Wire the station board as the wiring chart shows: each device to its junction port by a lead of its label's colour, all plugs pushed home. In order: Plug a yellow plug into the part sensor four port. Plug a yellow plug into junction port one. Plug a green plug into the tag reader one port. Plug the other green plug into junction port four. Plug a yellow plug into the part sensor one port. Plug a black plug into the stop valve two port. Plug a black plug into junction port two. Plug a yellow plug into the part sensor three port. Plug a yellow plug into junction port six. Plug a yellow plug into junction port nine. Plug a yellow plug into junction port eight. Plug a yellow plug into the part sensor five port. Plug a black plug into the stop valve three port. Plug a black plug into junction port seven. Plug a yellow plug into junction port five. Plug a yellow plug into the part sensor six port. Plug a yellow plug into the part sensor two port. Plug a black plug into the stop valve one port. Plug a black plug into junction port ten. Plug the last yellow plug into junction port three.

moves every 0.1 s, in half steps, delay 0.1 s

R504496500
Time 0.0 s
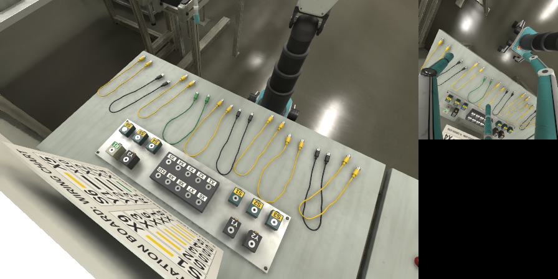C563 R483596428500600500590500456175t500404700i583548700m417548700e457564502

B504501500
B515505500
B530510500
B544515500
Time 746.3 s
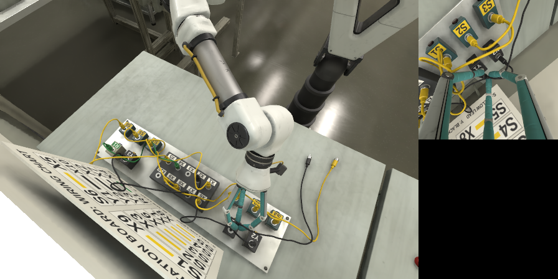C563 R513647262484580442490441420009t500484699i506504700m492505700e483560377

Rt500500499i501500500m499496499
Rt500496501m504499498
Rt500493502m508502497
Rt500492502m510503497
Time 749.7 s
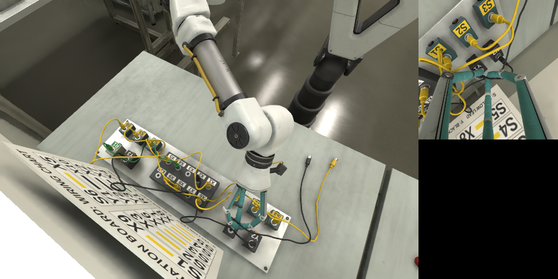C563 R513646262484580443490441420006t500482700i505502698m495502699e483560377

R525424488
R538416486
R550418487
R566432487
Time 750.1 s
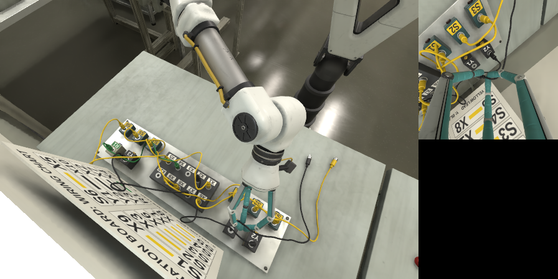C563 R516636260484580442490441420006t500482700i505502698m495502699e484555376

R580446486
R590462487504504498500e539472450
R594472489507508495500e546474444
R597484496513514493500
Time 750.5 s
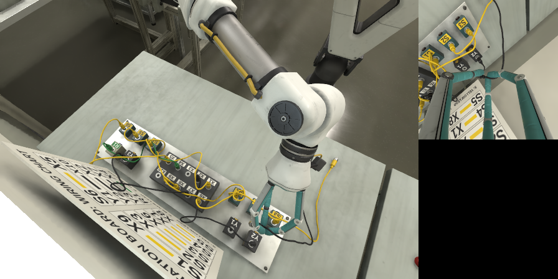C563 R530625258484581443489442420006t500482700i505502698m495502699e491548367

R598496502515518489500
R599502512517522490500
R596512522517522488500
R589518533517522488500
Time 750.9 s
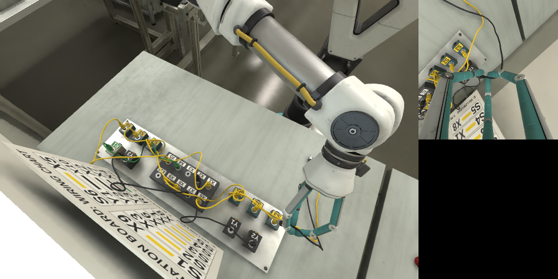C563 R544625258483586451479448417006t500482700i505502698m495502699e498546359

R582522543517522488500
R571528553517522488500
R562532563517522488500
R551538570517522488500
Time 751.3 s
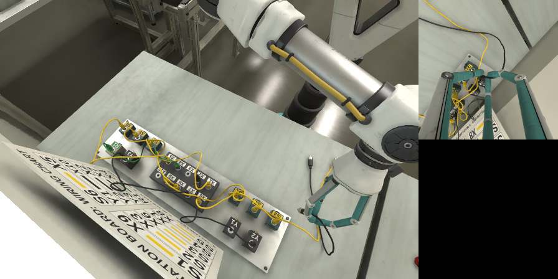C563 R558629265484591462465459416006t500482700i505502698m495502698e506547352

R543540573517522488500
R531542573517522488500
R519544574519522488500
R506546577519522488500
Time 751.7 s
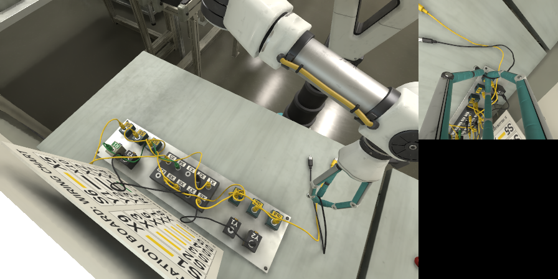C563 R566636278487595473452470418006t500482700i505502698m495502698e506550350

R498546578519522488500
R492546580517522488500
R484546579517522488500
R482544579517522488500
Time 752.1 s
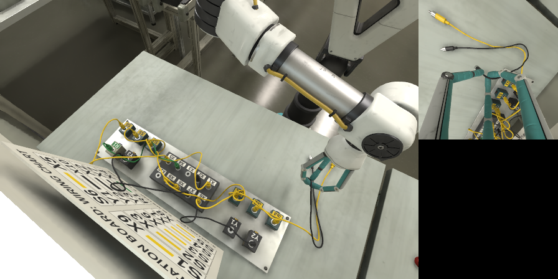C563 R566645292491598485439483422006t500482700i505502698m495502698e502555353

R480544580519522488500
R482544579517520488500e460530542
R484546579515518489500
R489540571
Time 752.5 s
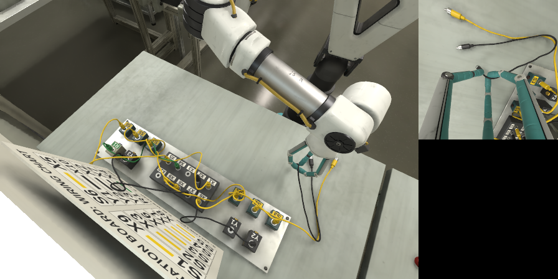C563 R563653306497600496429495430006t500482700i505502698m495502698e495561360

R494532562
R497522546
R501514532
R502508520t500501499
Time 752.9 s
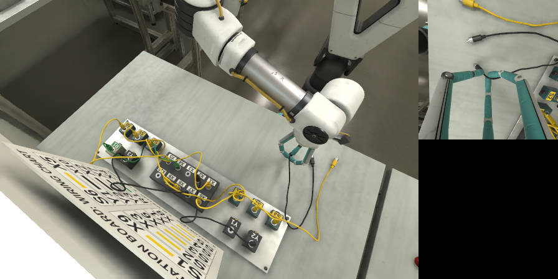C563 R561659317500600500426500433006t500482700i505502698m495503699e490564365

R501504512
R501502506t500501500
hold
Rt500500501
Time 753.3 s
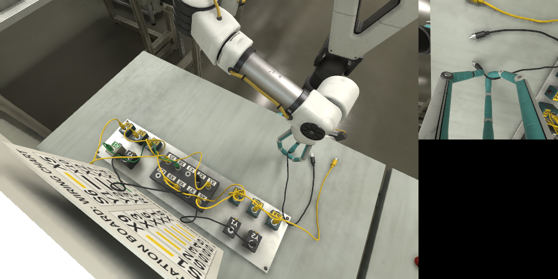C563 R561660320500600500426500433006t500483699i504502698m495503699e489565366

Rt500500502
hold
Rt500499501
Rt500499499
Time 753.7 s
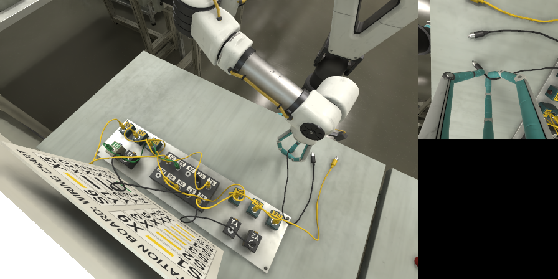C563 R561660320500600500426500433006t500483701i504502698m495503699e489565366

Rt500497499
Rt500497499
Rt500499498
Rt500502498
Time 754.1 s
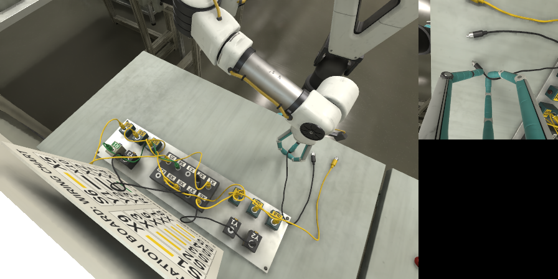C563 R561660320500600500426500433008t500480700i504502698m495503699e489565366

Rt500504499
Rt500504501
hold
Rt500503501
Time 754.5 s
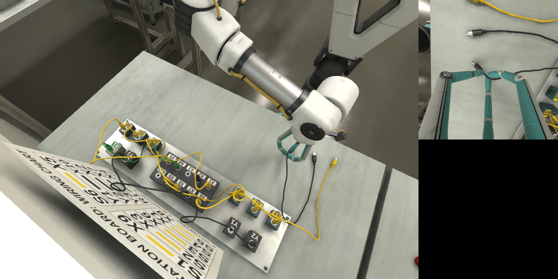C563 R561660320500600500426500433006t500482699i504502698m495503699e489565366

Rt500502501
Rt500501501
Rt500500501
Rt500498500
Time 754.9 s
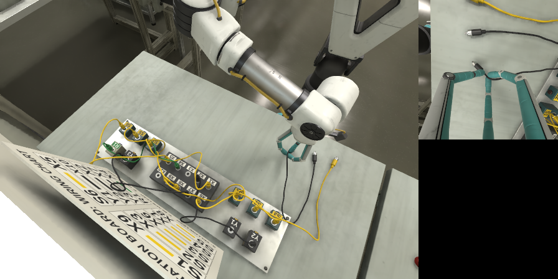C563 R561660320500600500426500433005t500484700i504502698m495503699e489565366

Rt500497499
Rt500497499
Rt500498498
Rt500500498
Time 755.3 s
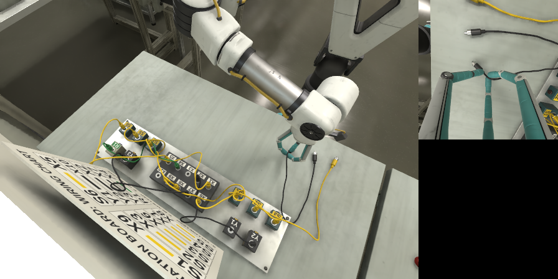C563 R561660320500600500426500433008t500481700i504502698m495503699e489565366

Rt500503499
Rt500504501
hold
Rt500503501
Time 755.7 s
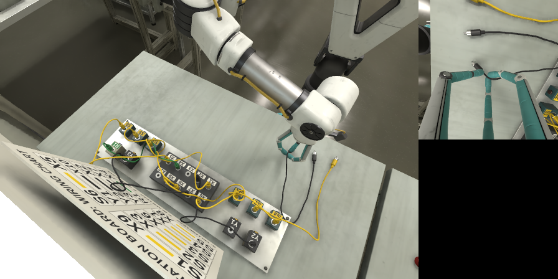C563 R561660320500600500426500433007t500482699i504502698m495503699e489565366

Rt500502501
Rt500502501
Rt500501500
Rt500499500
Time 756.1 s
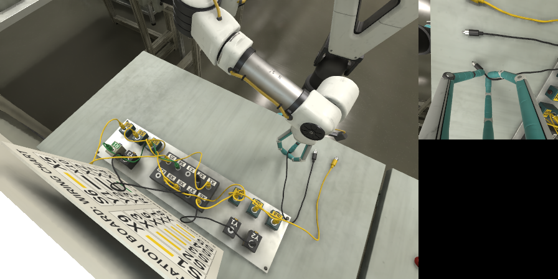C563 R561660320500600500426500433006t500484700i504502698m495503699e489565366

Rt500498499
Rt500497498
hold
hold
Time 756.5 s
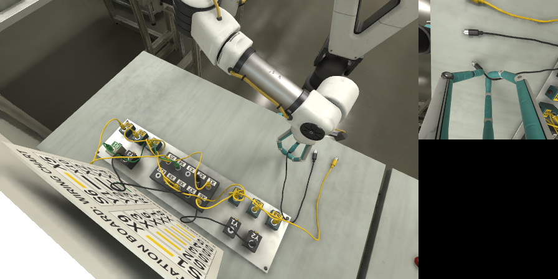C563 R561660320500600500426500433007t500481699i504502698m495503699e489565366

Rt500501501
Rt500503501
Rt500503501
Rt500503501
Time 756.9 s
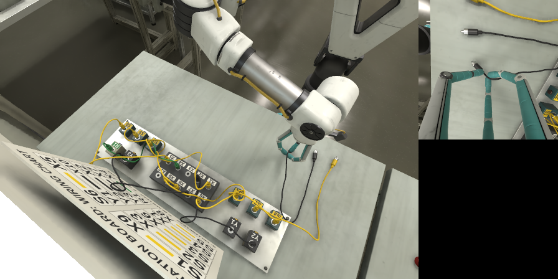C563 R561660320500600500426500433007t500481699i504502698m495503699e489565366

Rt500503501
hold
hold
Rt500500498
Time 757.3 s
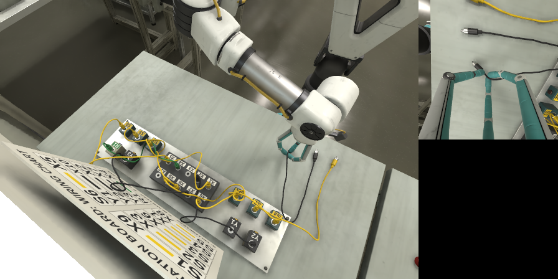C563 R561660320500600500426500433006t500483701i504502698m495503699e489565366

Rt500497498
R502498498504500496500
R500498498509500491500t500498499
R496502496516500482500t500500501
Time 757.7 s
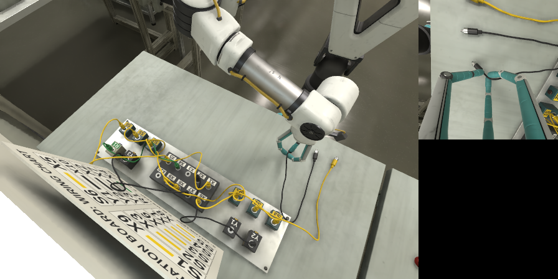C563 R561660320500600501426501433007t500481699i504502698m495503699e489565366

R493504493523500474500t500502501
R491508493527498469500
R491510491530498467500t500504500
R491512491532498465500
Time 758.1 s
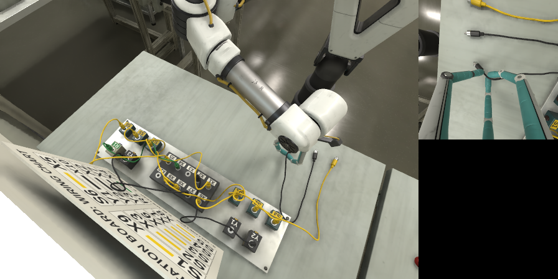C563 R560661319513598513427518434007t500482700i504502698m495503699e487570369

R489512489531500467500
R489514489531498467500t500499500
R489514489530498467500
R491516491530498467500
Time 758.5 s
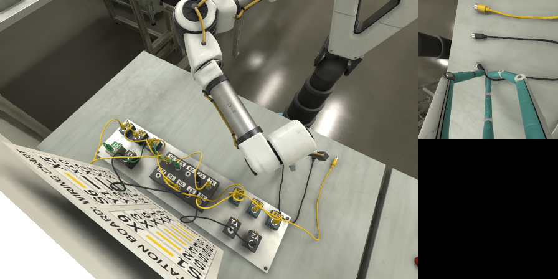C563 R559663319532590531434544439005t500484700i504502698m495503699e488579369

R493518493530500467500t500499500
R493520493527500471500
R493518493525500472500
R493516493520498478500
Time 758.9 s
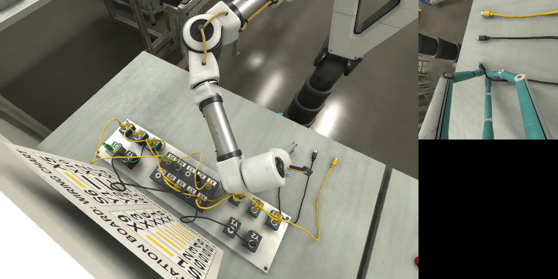C563 R558665318548575545445566449006t500482700i505502698m495503699e492588366

R496514496516498482500
R498510498511498487500
R500504500507500493500
R500500500504500496500
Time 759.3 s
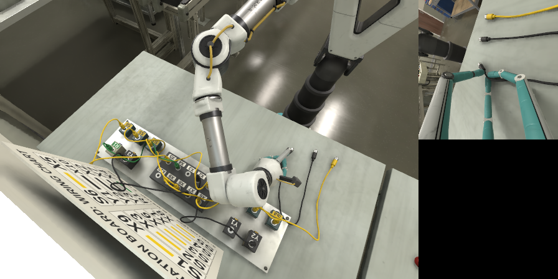C563 R558667318556563553454577456006t500482700i505502698m495502699e498595363

hold
hold
hold
hold
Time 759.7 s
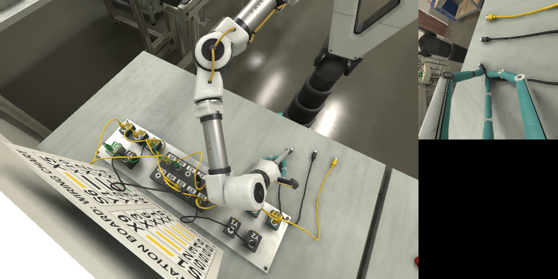C563 R557667318557561555456579457006t500482700i505502698m495503699e499596362

Rt500496500i505504500m495503500
hold
Ri506504501m494503501
Rt500499500i507504501m494504501
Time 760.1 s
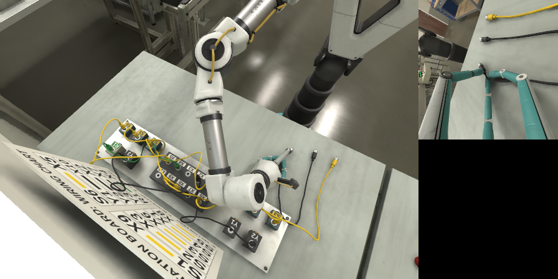C563 R557667318557561555456579457014t500479700i508505698m492505699e499596362

Rm495503501
Rm496502500
Ri502501500m497502500
Ri503502501m497502500
